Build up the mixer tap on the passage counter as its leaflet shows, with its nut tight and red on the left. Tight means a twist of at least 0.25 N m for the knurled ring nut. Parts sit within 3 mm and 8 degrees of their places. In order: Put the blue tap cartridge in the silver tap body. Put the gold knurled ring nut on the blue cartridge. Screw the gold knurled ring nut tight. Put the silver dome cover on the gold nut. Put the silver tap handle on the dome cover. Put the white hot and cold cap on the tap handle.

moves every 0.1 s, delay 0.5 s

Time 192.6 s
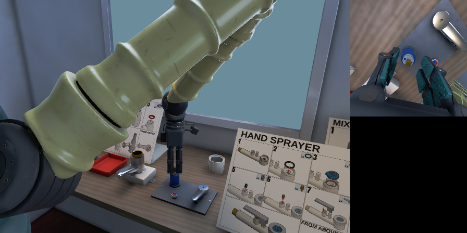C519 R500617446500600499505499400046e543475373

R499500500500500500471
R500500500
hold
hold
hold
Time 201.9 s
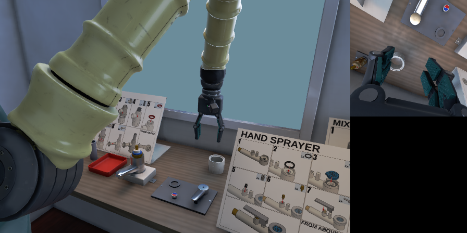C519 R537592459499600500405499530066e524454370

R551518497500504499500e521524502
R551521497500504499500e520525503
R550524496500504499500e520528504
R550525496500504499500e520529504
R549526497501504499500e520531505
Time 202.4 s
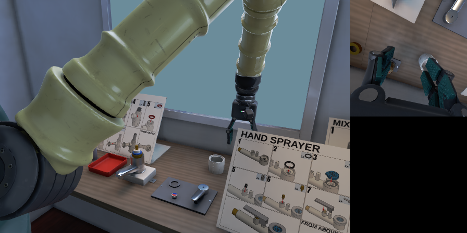C519 R566598457499600500407499537066e537466368

R547526497501504499500e519532505
R541524497500503499500e516529505
R532521497e513525505
R521516499e508518504
R512511500
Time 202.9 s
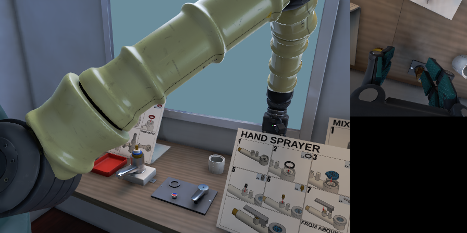C519 R594611455499600500410499543066e549481369

R504504501
hold
R496497500
hold
R496498501500501499500
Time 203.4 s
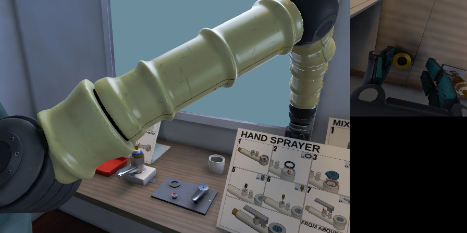C519 R610622453499600499411500546066e555494371

hold
R500504502
R505513505
R507521506
R507525504
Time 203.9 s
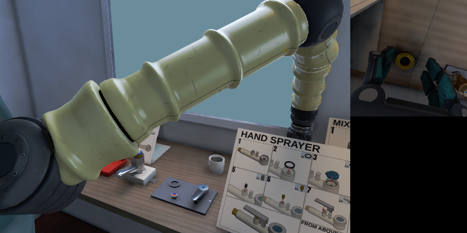C519 R610622453500600500411500546066e554492372

R505522501
R504517499
R503510499
hold
hold
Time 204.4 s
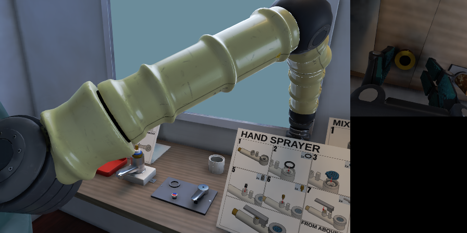C519 R612630456500600499411501546066e556499376

hold
R496497501500500500460
R496497501500500500460
R497498500500500499460
R498499500500500499460
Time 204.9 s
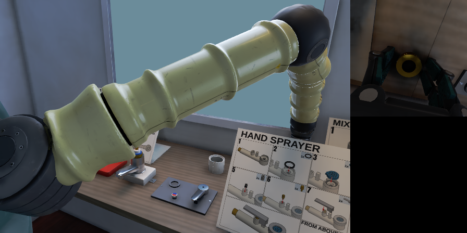C519 R613634455500600500412500547066e557502377

R498500500500500500490
R498500500500500500490
R499500499500500500490
hold
hold
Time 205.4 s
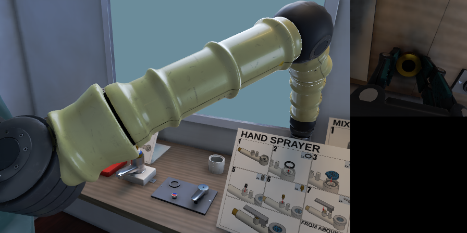C519 R613633455501600500412501547045e556501378

hold
hold
R501500500
hold
hold
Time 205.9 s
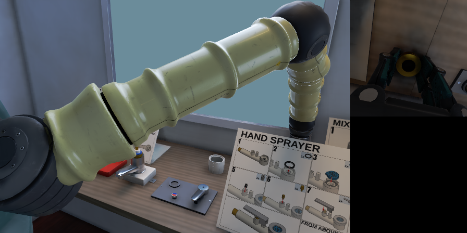C519 R612633455500600500412501547045e556502378

hold
hold
hold
R498498500
R497498500
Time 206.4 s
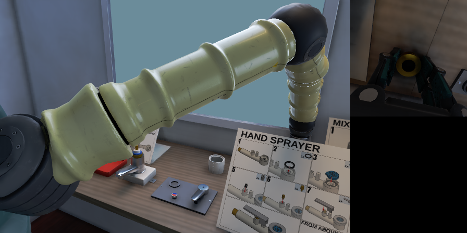C519 R613633455500600500412500547045e557503377

hold
hold
hold
R497492500
R492485499500499500500
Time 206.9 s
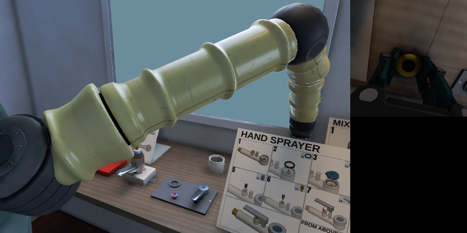C519 R613633455500600500412500547045e557502378

R480478499500498500500e496482490
R468476499500496500500
R459473501500492500500
R455472501499486500500
R455474501499483500500
R458476501499482500500e496486487
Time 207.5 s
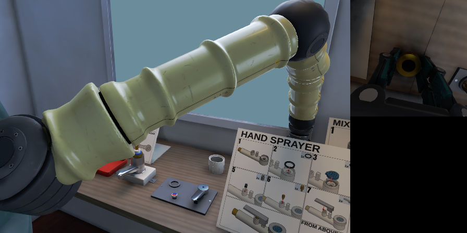C519 R609628455500600500411500545045e555497375

R461479501499481501500e499491485
R463480501500481501500e499491487
R465481500500481501500e497490488
R467482500500481501500e496489488
R468484499499481501500e496489489
